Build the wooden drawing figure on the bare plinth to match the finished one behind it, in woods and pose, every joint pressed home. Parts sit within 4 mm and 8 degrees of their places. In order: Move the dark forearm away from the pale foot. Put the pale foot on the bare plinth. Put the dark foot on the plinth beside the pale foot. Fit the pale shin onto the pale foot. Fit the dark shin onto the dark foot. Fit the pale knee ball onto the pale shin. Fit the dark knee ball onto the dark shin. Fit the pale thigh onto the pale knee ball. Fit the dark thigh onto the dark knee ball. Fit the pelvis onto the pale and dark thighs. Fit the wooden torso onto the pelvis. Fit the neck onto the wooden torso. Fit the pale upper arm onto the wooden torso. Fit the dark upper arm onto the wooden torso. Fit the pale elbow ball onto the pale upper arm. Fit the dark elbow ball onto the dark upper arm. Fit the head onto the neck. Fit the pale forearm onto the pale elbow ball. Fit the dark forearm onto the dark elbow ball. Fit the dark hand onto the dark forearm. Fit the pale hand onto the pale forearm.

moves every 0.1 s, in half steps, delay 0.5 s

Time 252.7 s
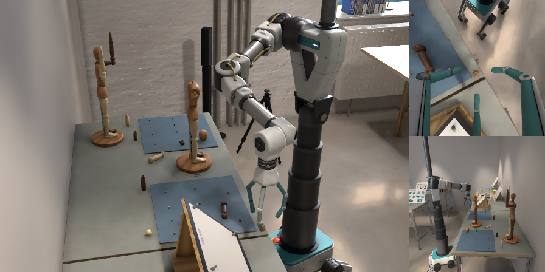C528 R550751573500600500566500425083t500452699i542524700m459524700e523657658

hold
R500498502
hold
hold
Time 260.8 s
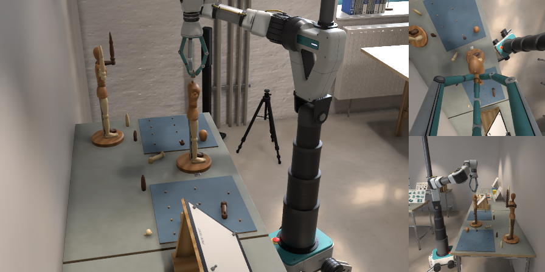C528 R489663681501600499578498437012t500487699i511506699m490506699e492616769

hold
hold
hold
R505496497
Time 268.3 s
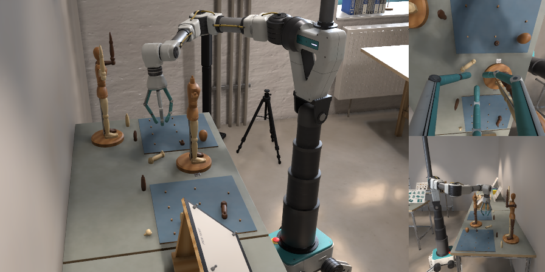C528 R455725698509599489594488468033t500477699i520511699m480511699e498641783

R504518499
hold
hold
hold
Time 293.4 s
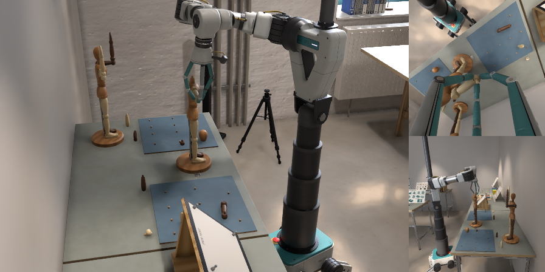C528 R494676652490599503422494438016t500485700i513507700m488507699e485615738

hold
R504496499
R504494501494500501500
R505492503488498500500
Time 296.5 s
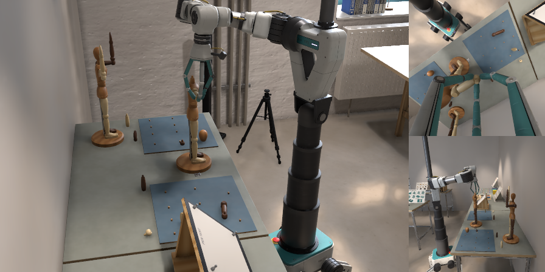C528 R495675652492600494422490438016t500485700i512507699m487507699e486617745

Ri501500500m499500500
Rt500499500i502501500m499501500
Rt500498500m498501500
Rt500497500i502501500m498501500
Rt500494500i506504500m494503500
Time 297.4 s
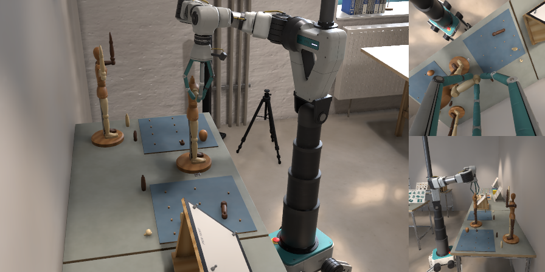C528 R495675652492600495422490438021t500483700i515508700m485508700e486617745

hold
hold
hold
R504484499
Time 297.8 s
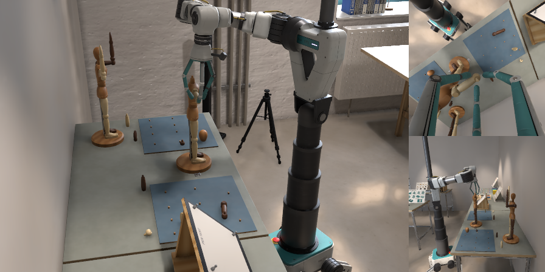C528 R495675652492600495422490438034t500477700i520512700m480511700e486617745

R504460499
R500444510502498498500
R496440529503496495500
R489452555507494493500
R484472581508494490500
R484496583508494490500
R489516566507496493500
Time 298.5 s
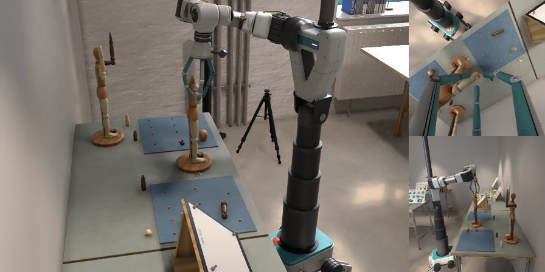C528 R494671653492600495422490438034t500477700i521512700m480511700e486615745

R496522540505496495500e508512537
R499516516
hold
R504500499502500500500
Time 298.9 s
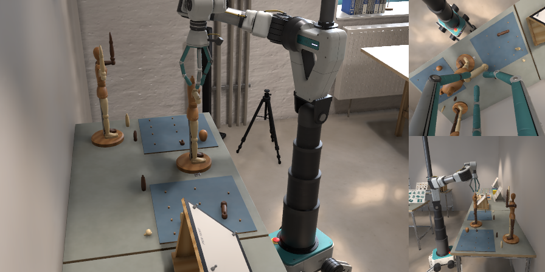C528 R492665664497600498424497435034t500477700i521512700m480511700e488614754

hold
hold
Rt500503500i497498500m503499500
R504500499t500505500i495497500m505498500
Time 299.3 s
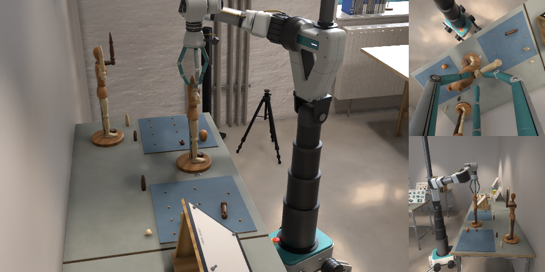C528 R491668670500600500425500434034t500477700i521512700m480511700e489616758

Rt500505500m505497500
R504502497t500505500i495497500m505497500
R504502497t500505500i495497500m505497500
R504502497t500505500i495497500m505497500
R504502499500502500500t500505500i495497500m505497500
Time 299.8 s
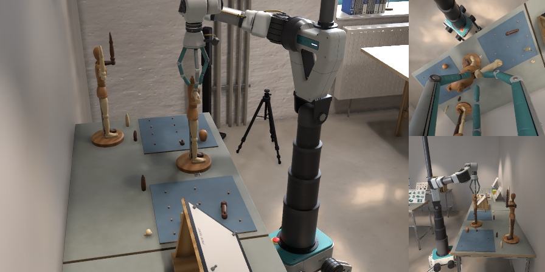C528 R491668670500600501425500434031t500478700i519511700m481511700e489615758

R504502499t500505500i495497500m505497500
Rt500505500i495497500m505497500
R504502499t500505500i495497500m505497500
R502502498t500505500i495497500m505497500
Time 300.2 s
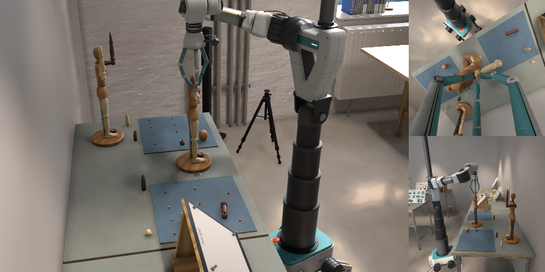C528 R491669670500600501425500434018t500485700i513508700m487508700e489616758

R502504500t500502499i498499499m503499499
R504506499t500506498i493496497m508496497
R504508499i492496497
R504510499
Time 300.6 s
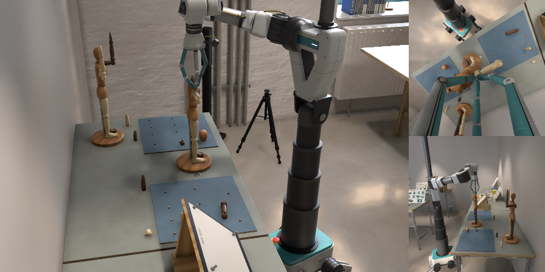C528 R491670670500600501425500434002t500492700i506504700m494503700e489616758

R504512499
R502498500
R502496500m508496497
hold
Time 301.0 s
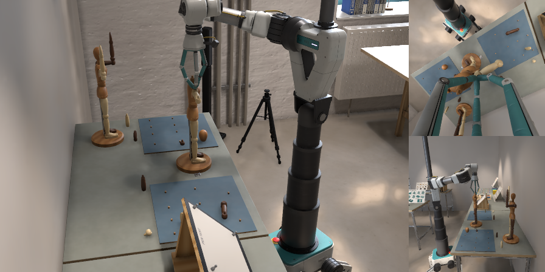C528 R491671670500600501425500434000t500494699i505503700m495503700e489617758

Ri494496497m507496497
hold
Rt500505498
Ri494496498
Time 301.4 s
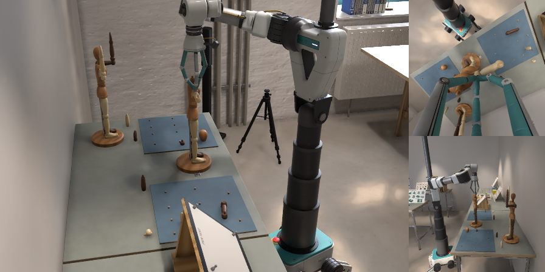C528 R491671669500600500425500434000t500494700i504502699m495502700e489617758

R506480499500498500500t500502499i497498499m504498498
R506456499500494500500t500493500i506503500m495503499
R504434497500484500500t500485500i513508500m486508500
R504426499500474500500t500485500i514509500m485509500e507464496
R504436499500474500500m491506500e509464502
R504454499500480500500m497502500e509468504
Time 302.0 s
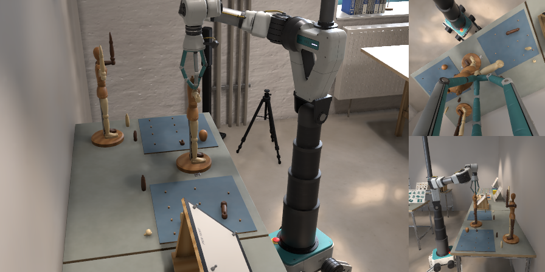C528 R491670670500600501425501434000t500494700i505503700m495502700e489617758

R504474499e507478507
hold
hold
hold
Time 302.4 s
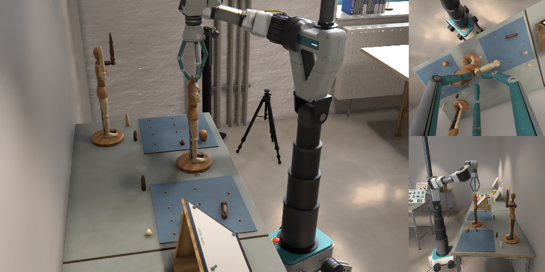C528 R491661669500600500432500427029t500479699i518510700m482510700e489613757

hold
B501503501
B504509504
B507518509
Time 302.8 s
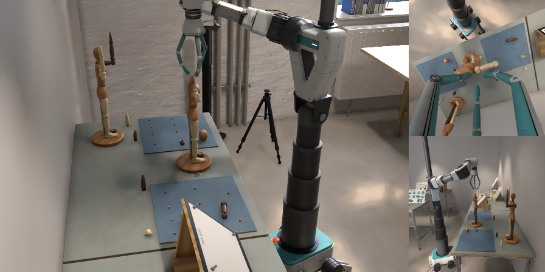C528 R491656669500600500436500423033t500477699i520512700m480511700e490608757

B509527513
B512535516
B515542520
B517548523
B519553525
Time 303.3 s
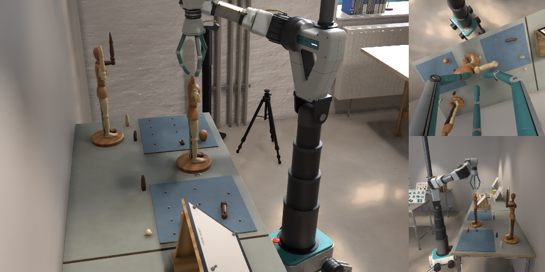C528 R491656667500600500437500422033t500477699i520512700m480511700e490608751

B520557528
B521561530
B522563531
B523565531
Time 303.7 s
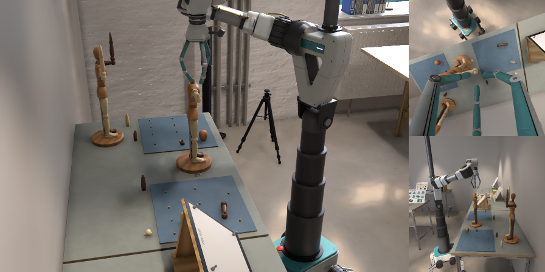C528 R496656647500600500441500419033t500477699i520512700m480511700e490607731

B522565531
B522564531
B521561530
B520558528
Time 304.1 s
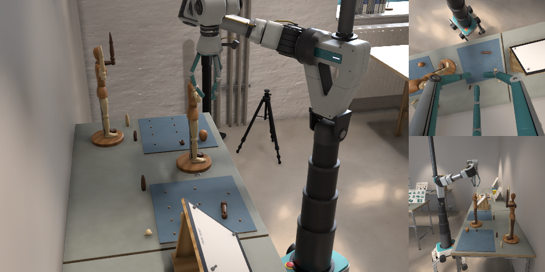C528 R508656606500600500449500414033t500477699i520512700m480511700e495607686

B519554526
B517548523
B515541520
B512534517
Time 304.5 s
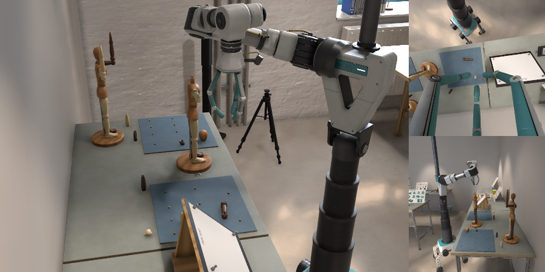C528 R522656572500600501456501410033t500477699i520512700m480511700e501607656

B510527513
B507519509
B504510505
hold
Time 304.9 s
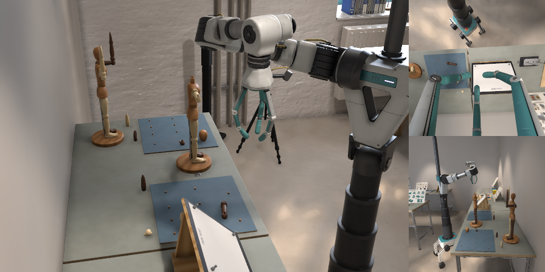C528 R537656540500600501463501407033t500477699i520512700m480511700e509608624

hold
hold
hold
hold
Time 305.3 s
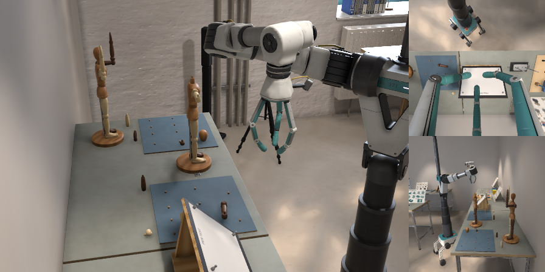C528 R547656524500600501467501405033t500477699i520512700m480511700e515608607

hold
hold
hold
hold
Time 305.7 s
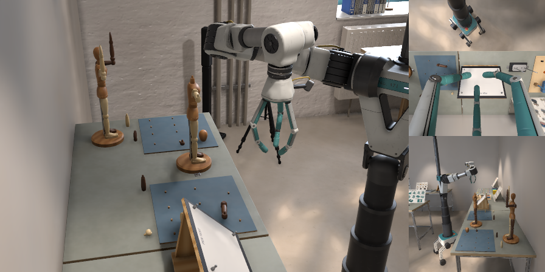C528 R546656524500600500468500405033t500477699i520512700m480511700e515608607

hold
R500488502
R497480505
R484492511500494500500
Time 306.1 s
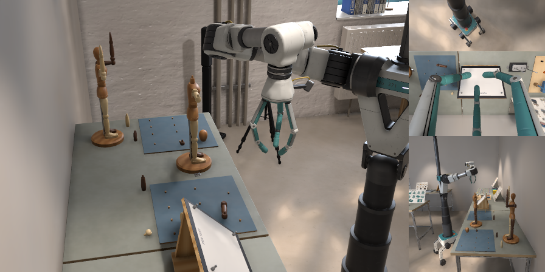C528 R547656524500600500468500405033t500477699i520512700m480511700e515608606

R468516523500488500500
R449546539500480500500
R439566553500472500500
R436580564500466500500
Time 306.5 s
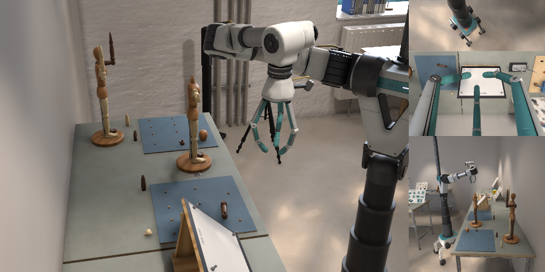C528 R546655524500600500468501405033t500477699i520512700m480511700e515607606

R439586572500460500500
R446590576500458502500
R453592579500456502500
R459592580500454502500
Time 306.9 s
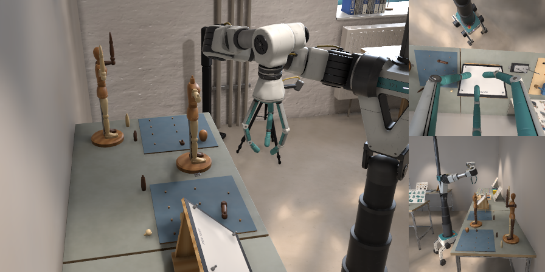C528 R538661530501600500478501403033t500477699i520512700m480511700e513613614

R463592581500454502500
R468592582498454500500
R472594583498454500500
R478594582500454500500
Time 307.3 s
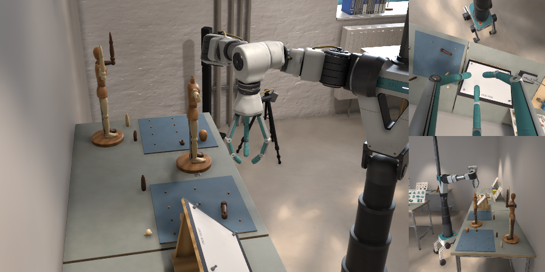C528 R529675541501600500499500400033t500477699i520512700m480511700e513621626

R482596581500454502500
R486598580500454502500
R490602580500454502500
R493604577500454502500
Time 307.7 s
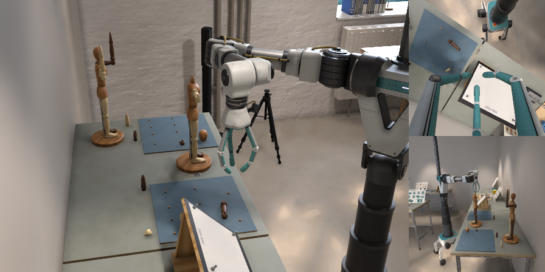C528 R522691555500600500526500403033t500477699i520512700m480511700e516629643

R494608573500454500500
R498612568500456500500
R500616561500458500500
R502616551498462502500
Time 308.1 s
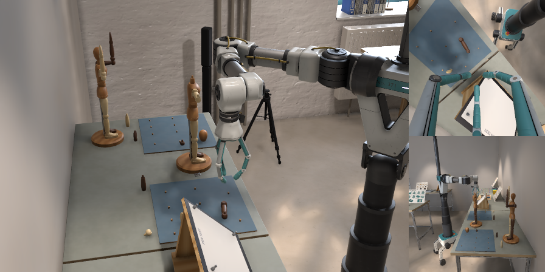C528 R518711571500600500554500416033t500477699i520512700m480511700e524634662

R504612538498464502500
R505596525498472502500
R505574513500480502500
R503544505
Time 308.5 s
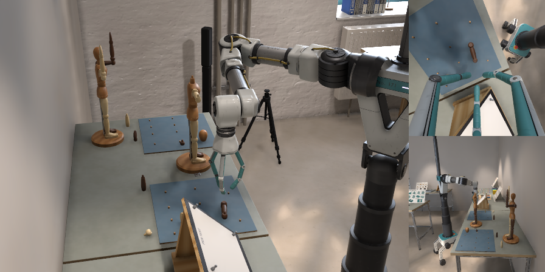C528 R517731582501600500575500433033t500477699i520512700m480511700e530635670

hold
hold
R504498501
hold
